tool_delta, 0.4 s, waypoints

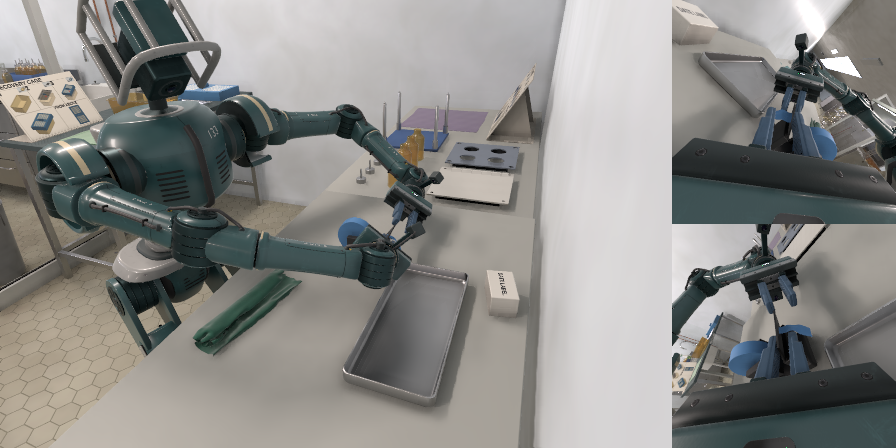R 87 492 813, 19 33 93, 75 57 -35, 14. L 130 480 870, -28 8 -96, -80 -57 19, 24. Base. Camera 1440, -2 48 88, 100 5 0

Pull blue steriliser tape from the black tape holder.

R503500505500500500499 L500500500500500500499 B500500500
